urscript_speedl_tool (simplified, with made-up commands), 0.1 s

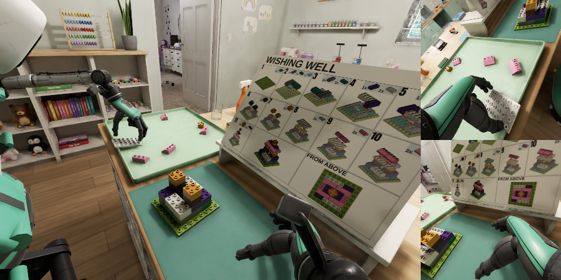R 109 329 233, -49 72 50, 72 0 70, 96, tips 15 -12 123, 21 106 124, 4 106 125, -13 107 122, -28 104 102. L -304 345 650, -18 98 -11, -98 -18 -5, 76, tips 15 -1 124, 24 -93 125, 6 -93 125, -10 -40 66, -21 -39 59. Camera 393, 2 48 88, 100 -4 0

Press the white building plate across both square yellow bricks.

right: speedl(in_tool([0.000, 0.000, 0.000, 0.00, 0.00, 0.00]), a=5)
right: rq_move(0)
right: set_thumb([0.000, 0.000, 0.000])
right: set_index([0.000, 0.000, 0.000])
right: set_middle([0.000, 0.000, 0.000])
right: set_ring([0.000, 0.000, 0.000])
right: set_little([0.000, 0.000, 0.000])
left: speedl(in_tool([0.000, 0.000, 0.000, 0.02, -0.01, 0.70]), a=5)
left: rq_move(51)
left: set_thumb([0.000, 0.000, 0.000])
left: set_index([0.000, 0.000, 0.000])
left: set_middle([0.000, 0.000, 0.000])
left: set_ring([0.000, 0.000, 0.000])
left: set_little([0.000, 0.000, 0.000])
